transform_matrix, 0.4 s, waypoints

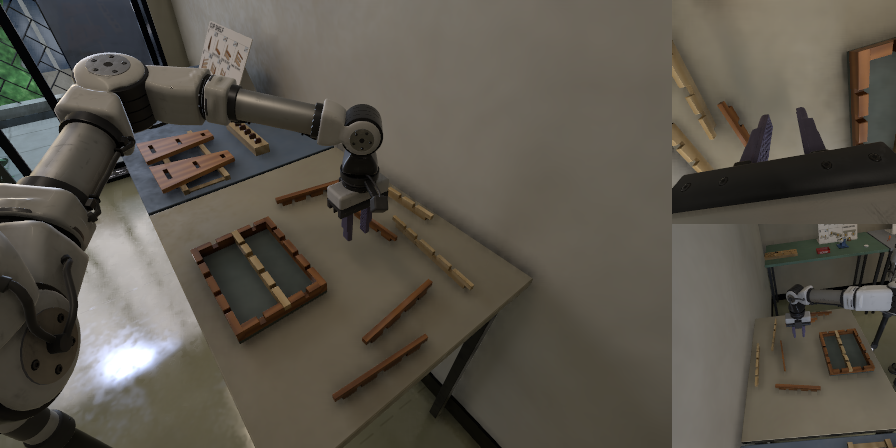R 728 82 79, 0 1 -100, -100 10 0, 32. Base. Camera 391 -282 542, 46 59 -67, 78 -62 -1
matrix: -0.096 -0.995 -0.003 0.728 -0.995 0.096 0.014 0.082 -0.014 0.004 -1.000 0.079; gripper: 0.032
base: 0.000 0.000 0.000

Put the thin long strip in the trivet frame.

matrix: -0.132 -0.991 0.002 0.856 -0.991 0.132 0.001 -0.011 -0.001 -0.001 -1.000 0.066
